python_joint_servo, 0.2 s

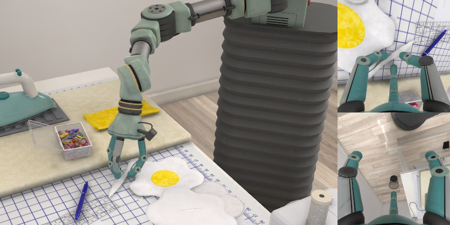R joints 107 12 -84 94 -115 122 131, 453 5 267, 0 0 -100, 0 100 0, 142, tips 0 -82 147, 71 41 147, -71 41 147. L joints 81 30 101 69 82 69 -34, 329 794 24, 2 39 -92, 5 92 39, 30, tips 0 23 146, 20 -12 147, -20 -12 147. Torso joints 422. Camera -40 1793 797, 21 -84 -49, -97 -26 3
right.servo_j([1.867, 0.218, -1.463, 1.633, -2.004, 2.128, 2.291])
right.gripper.move(0.142)
right.move_thumb(0.000, -0.082, 0.147)
right.move_index(0.071, 0.041, 0.147)
right.move_middle(-0.071, 0.041, 0.147)
left.servo_j([1.407, 0.522, 1.768, 1.200, 1.437, 1.197, -0.594])
left.gripper.move(0.030)
left.move_thumb(0.000, 0.023, 0.146)
left.move_index(0.020, -0.012, 0.147)
left.move_middle(-0.020, -0.012, 0.147)
torso.move(0.422)

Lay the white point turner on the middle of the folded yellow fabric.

left.servo_j([1.391, 0.524, 1.778, 1.188, 1.448, 1.188, -0.585])
left.move_index(0.020, -0.012, 0.146)
